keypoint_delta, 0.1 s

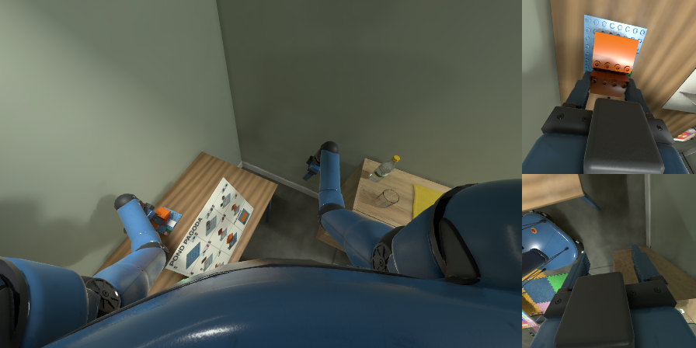R 260 814 516, -18 98 10, 47 0 88, 78. L -545 891 275, 0 100 0, 92 0 -39, 62. Base. Camera 1750, 0 85 53, 100 0 0

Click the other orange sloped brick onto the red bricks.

R500500500 L502501505487501505511501495 B500500500
